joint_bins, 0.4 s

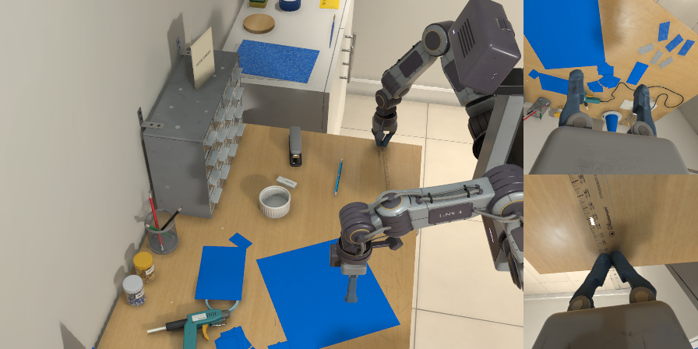R joints 147 45 -29 109 15 -19 36, 262 -475 14, 0 1 -100, 100 -2 0, 0. L joints 159 2 -7 86 -1 -73 -6, 426 268 305, 0 0 -100, 0 100 0, 72. Torso joints 380. Base. Camera 554 1058 1400, 4 -71 -71, -100 -4 -2

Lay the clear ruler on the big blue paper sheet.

123 138 115 90 121 102 109 148 128 128 128 128 128 128 128 255 128 128 128 128
